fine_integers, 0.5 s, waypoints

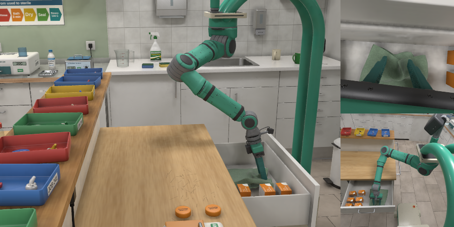R -49 464 700, -27 5 -96, 9 100 3, 61. Camera 502 2066 1507, -7 -95 -29, -100 8 -1
-4922,46352,70008,-1301,-28666,-577,6147

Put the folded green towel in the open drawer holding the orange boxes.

-4951,46334,69075,-1294,-28662,-576,6148
